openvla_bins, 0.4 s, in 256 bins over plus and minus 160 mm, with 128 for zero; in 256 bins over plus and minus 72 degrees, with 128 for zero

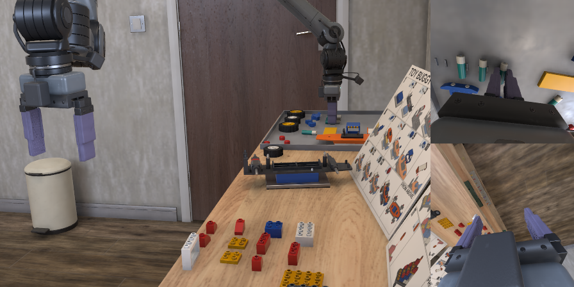R -247 10 890, 5 97 25, -89 -7 45, 94. L 401 -83 1907, 5 97 25, -26 26 -93, 14. Base. Camera 1207, -5 -97 -25

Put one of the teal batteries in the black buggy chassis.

128 128 128 128 128 128 255 124 121 123 128 128 128 16 128 128 128
